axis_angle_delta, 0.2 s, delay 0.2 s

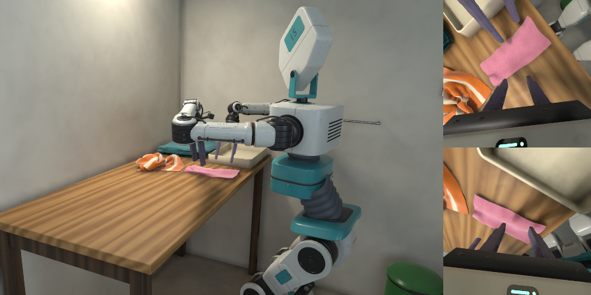R 457 -59 870, -8 44 -89, -86 -48 -16, 64. L 494 91 882, 2 -25 -97, -95 29 -10, 53. Base. Camera -400 1242 1290, 54 -81 -23, -82 -56 4

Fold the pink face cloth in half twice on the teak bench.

right position: -1.6 0.8 0.2; rotation: -0.56 -0.45 0.70 14.1; gripper: 5.6
left position: 1.1 0.3 -0.1; rotation: 0.07 -0.19 -0.98 13.7; gripper: 4.9
